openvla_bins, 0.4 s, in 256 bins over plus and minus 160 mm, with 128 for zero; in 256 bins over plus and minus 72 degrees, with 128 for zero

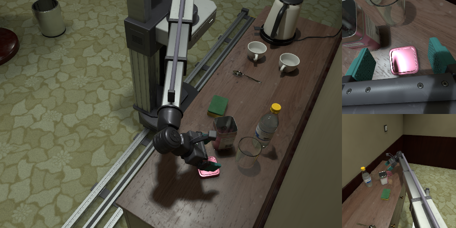R 130 130 981, 78 28 56, 17 77 -61, 94. Camera 954, 2 -62 -78

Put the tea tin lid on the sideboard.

128 117 114 128 128 128 255
